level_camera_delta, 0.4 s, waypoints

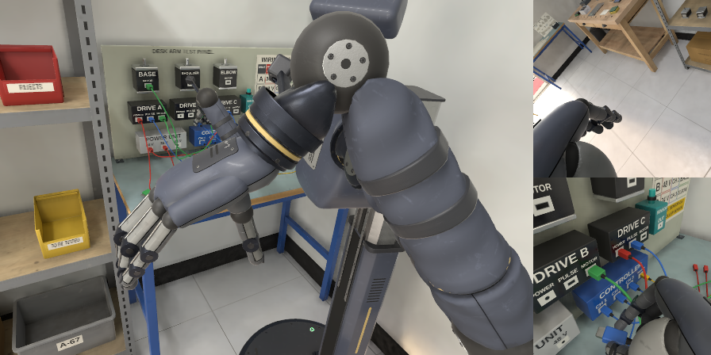R -226 459 1314, -52 78 34, 55 0 83, 5, tips 16 32 124, 16 60 126, 7 45 65, -10 43 58, -21 41 53. L -48 234 271, 0 100 0, 99 0 17, 96, tips 15 12 123, 21 -106 124, 4 -106 125, -13 -107 122, -28 -104 102. Base. Camera 666, 4 46 89, 100 -9 0

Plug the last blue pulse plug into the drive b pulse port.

R485493550499534499495t501508498i501491497m500500500r500500499l500499500 L500500500 B500500500
